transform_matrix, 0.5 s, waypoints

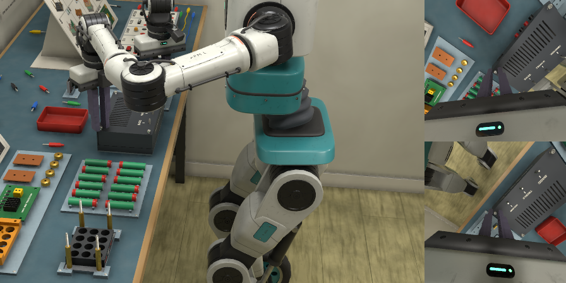R 312 -41 81, 0 0 -100, 88 48 0, 16. L 447 143 81, 0 0 -100, -74 -67 0, 16. Base. Camera 178 1660 984, -1 -85 -53, -100 -1 4
right matrix: -0.479 0.878 0.000 0.312 0.878 0.479 -0.004 -0.041 -0.004 -0.003 -1.000 0.081; gripper: 0.016
left matrix: 0.674 -0.738 0.000 0.447 -0.738 -0.674 0.004 0.143 -0.003 -0.002 -1.000 0.081; gripper: 0.016
base: 0.000 0.000 0.000

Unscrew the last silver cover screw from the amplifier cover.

right matrix: -0.515 0.857 0.000 0.312 0.857 0.515 -0.004 -0.041 -0.004 -0.002 -1.000 0.080; gripper: 0.000
left matrix: 0.703 -0.712 0.000 0.447 -0.712 -0.702 0.003 0.143 -0.002 -0.002 -1.000 0.081; gripper: 0.000
